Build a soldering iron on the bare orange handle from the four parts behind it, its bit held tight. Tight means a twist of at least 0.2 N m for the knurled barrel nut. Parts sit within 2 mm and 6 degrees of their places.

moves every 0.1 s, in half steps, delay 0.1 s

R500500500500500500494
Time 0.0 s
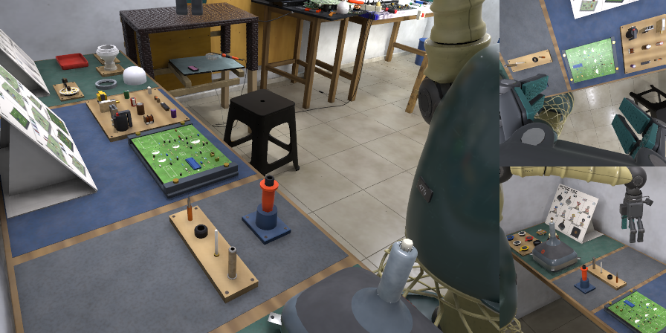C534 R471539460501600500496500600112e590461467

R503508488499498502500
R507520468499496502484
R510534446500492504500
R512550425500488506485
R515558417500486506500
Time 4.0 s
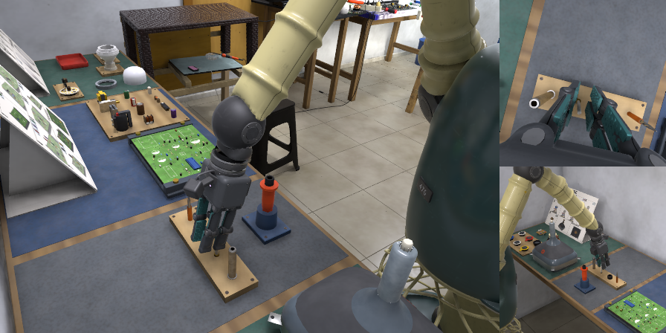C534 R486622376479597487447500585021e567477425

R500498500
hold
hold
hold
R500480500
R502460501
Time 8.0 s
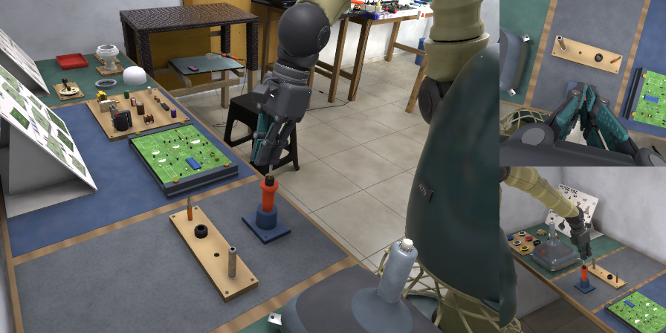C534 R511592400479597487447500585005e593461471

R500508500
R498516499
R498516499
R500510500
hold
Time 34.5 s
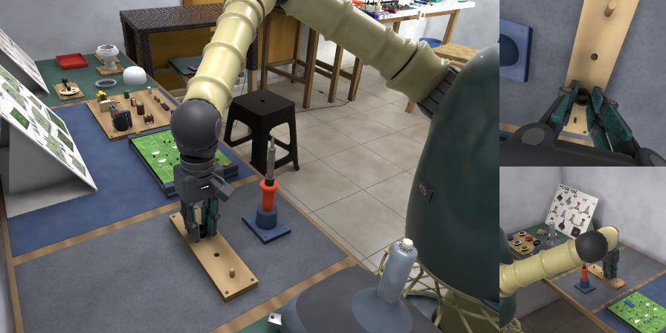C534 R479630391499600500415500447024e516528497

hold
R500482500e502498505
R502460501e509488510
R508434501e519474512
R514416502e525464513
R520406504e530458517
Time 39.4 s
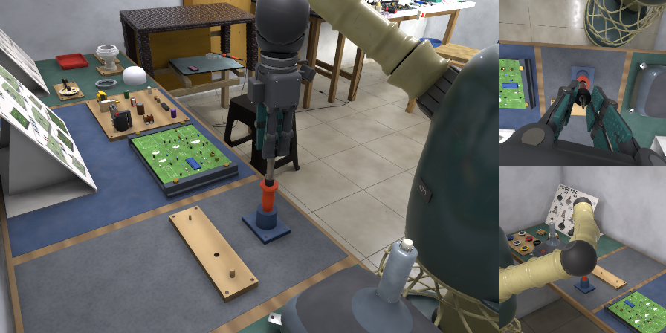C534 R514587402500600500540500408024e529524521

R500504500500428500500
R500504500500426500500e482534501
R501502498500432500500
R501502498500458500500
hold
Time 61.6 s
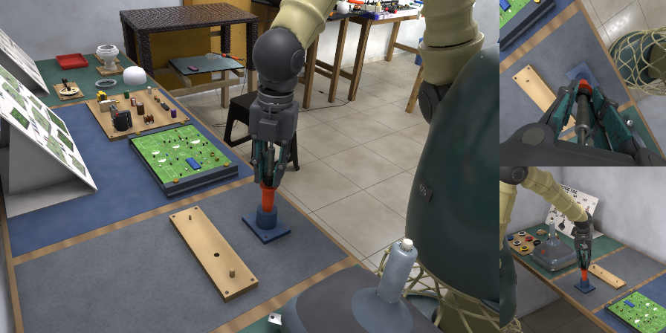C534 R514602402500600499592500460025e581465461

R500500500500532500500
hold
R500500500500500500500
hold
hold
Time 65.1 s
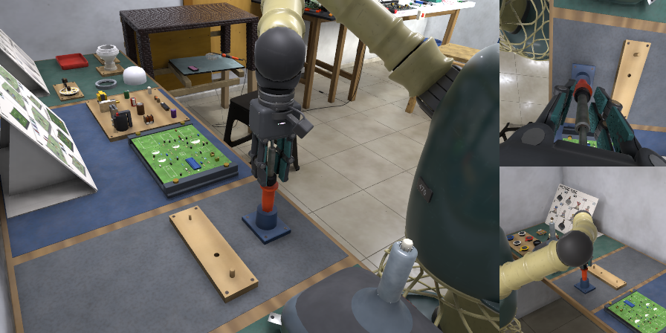C534 R514602402499600500412500452034e531519519

R500500500500392500500e478546510
R501500498500392500500
R500502500500392500500e479546504
R501500498502396501500
R501500498500396500500e481540503
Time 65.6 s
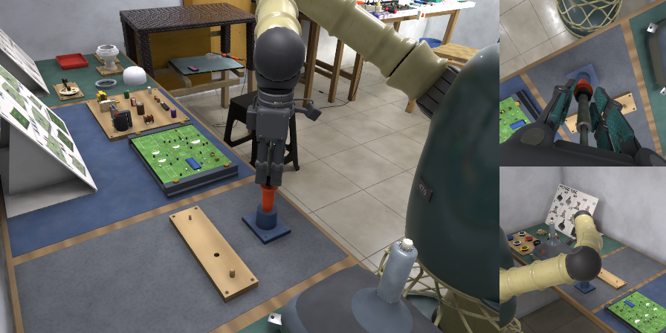C534 R514602402499600500496500400034e525531521

R501500498500396500500e482544506
R500502500500398500500
R500500500500398500500e486538503
R500498500500416500500
R500502500500458500500
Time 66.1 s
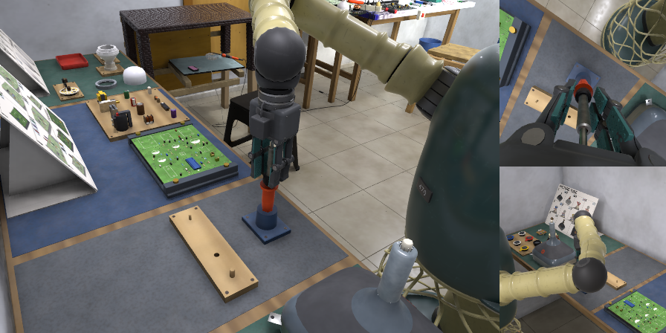C534 R514602402499600499581500441034e520542522

hold
hold
R500498500500500500466
hold
hold
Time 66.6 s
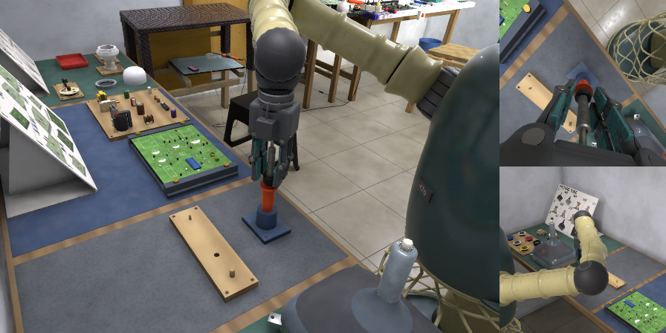C534 R514602402500600499590500457028e520543523

hold
R501500498500520500500
R500500500500562500500e506482496
R500500500500594500500
R500500500500604500500e514464497
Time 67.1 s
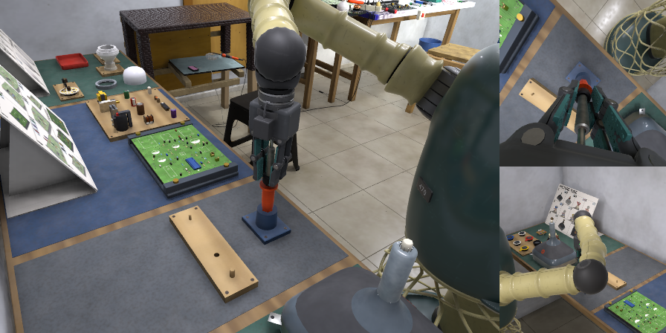C534 R514602402500600499579500439024e520541522

R500500500500606500500
R501500498500606500500e516462494
R501500498500606500500
R500500500500604500500e518462494
R500500500500606500500
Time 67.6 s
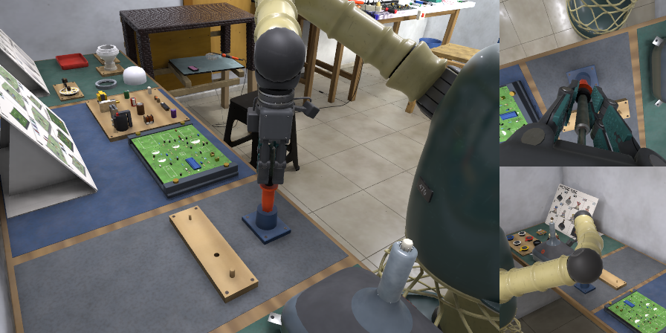C534 R514602402500600500492500400024e525530521

R500500500499606502500e519460491
R500500500499604502500
R498500499500606500500e523456488
R498500499502606501500e523454486
R498500499502606501500
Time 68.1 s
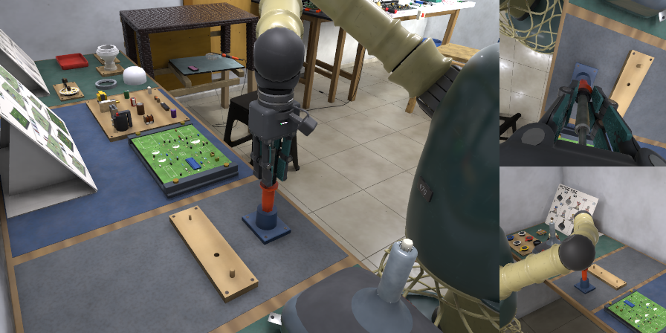C534 R514602402500600500412500453024e530519519

R500500500501606503500e527450481
R500500500501606503500
R500500500501604503500e532446475
R500500500502606501500
R500500500502606501500e537444468
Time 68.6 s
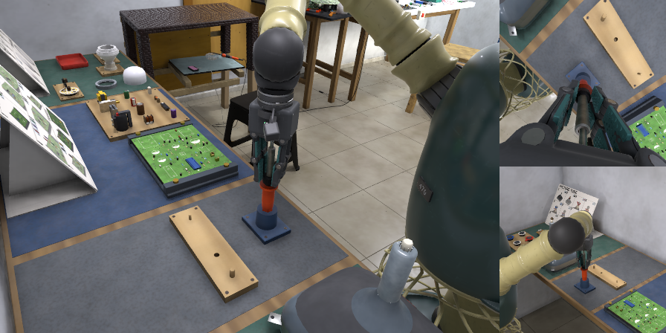C534 R514602402501600500413501549024e538506514

R500500500502606501500
R500500500502606501500e540442461
R500500500502606501500
R500500500502606501500e547442450
R500500500502606501500
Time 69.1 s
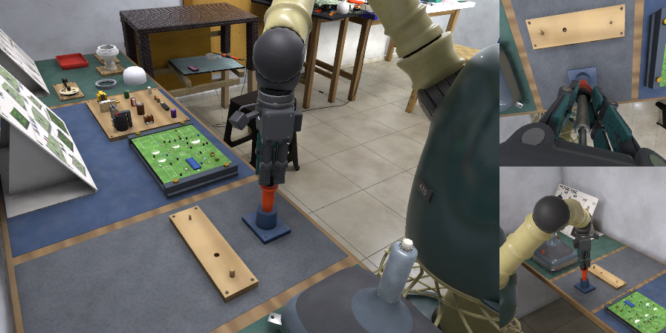C534 R514602402501600499495501600024e549490504

R500500500502606501500e552442439
R500500500502604501500
R500500500502604501500e556446428
R500500500502604501500
R500500500500600500500e556456424
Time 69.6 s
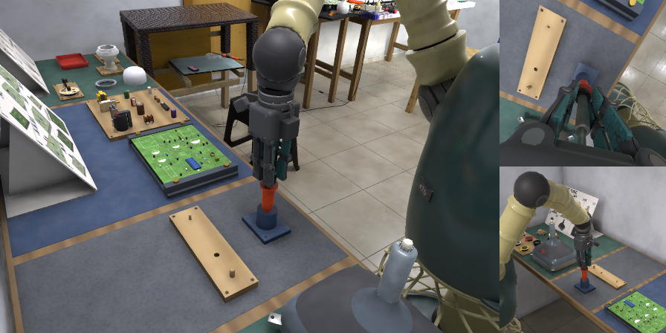C534 R514602402500600499581500558024e563475487

R500500500500588500500
R500500500502572501500e541476439
R500500500502560501500
R500500500500544500500
hold
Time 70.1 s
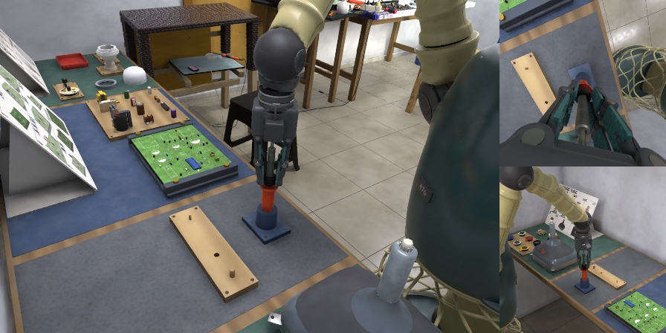C534 R514602402500600499599500488025e575467471

R500500500500508500500
hold
hold
R500500500502504501531
hold
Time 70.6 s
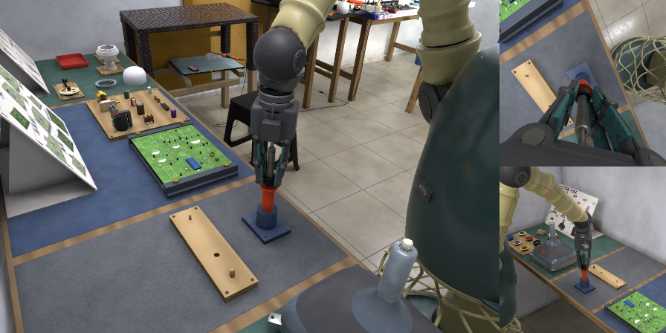C534 R514602402500600499598500479025e577466469

hold
hold
hold
hold
R500490500
R501468498
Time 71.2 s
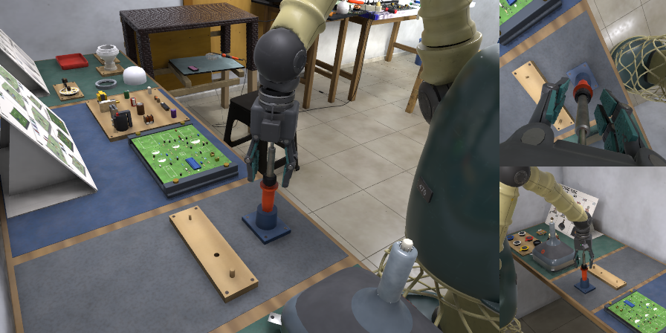C534 R514602402499600500597500477056e577466467

R501446498e522492529
R500428500
R497418501
R500412500e537488531
R503414499
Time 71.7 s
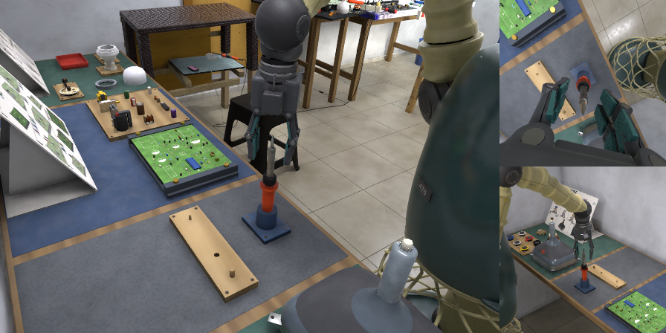C534 R514587402499600500597501478056e585463474

R500422500
R501438498
R501454498e513500514
R498472499e503502512
R497488501e500500504
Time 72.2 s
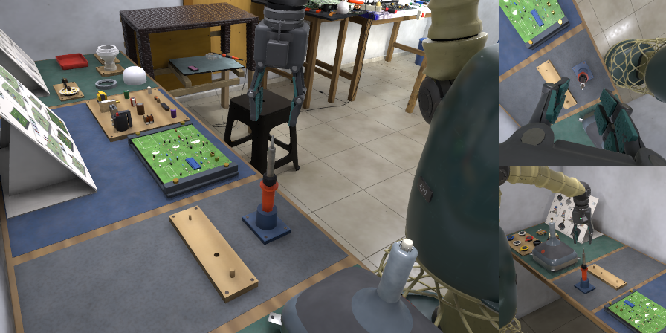C534 R514568402499600500597501478056e593461479

hold
hold
hold
hold
hold
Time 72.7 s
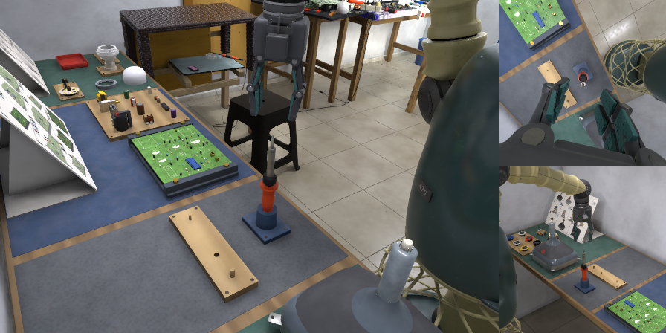C534 R514566402499600500597500478056e593461480

hold
hold
hold
hold
hold
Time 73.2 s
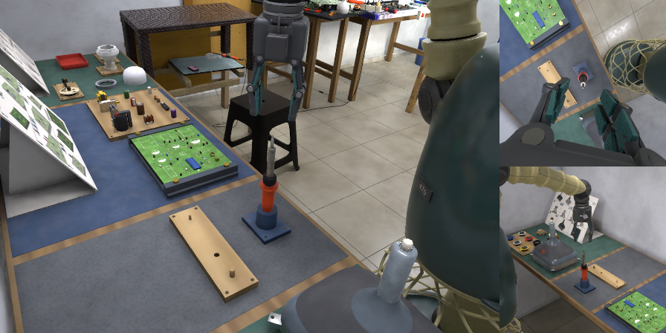C534 R514566402499600500597500478056e593461480

hold
hold
hold
hold
hold
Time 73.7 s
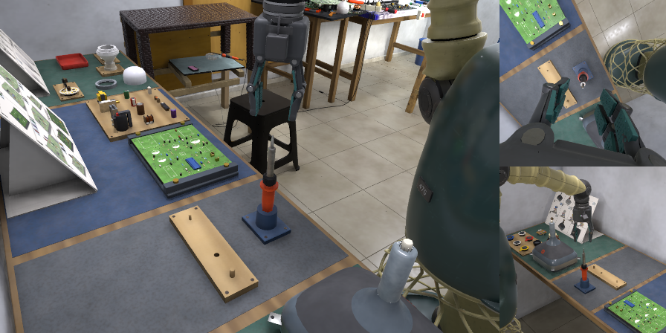C534 R514566402499600500597500478056e593461480

done
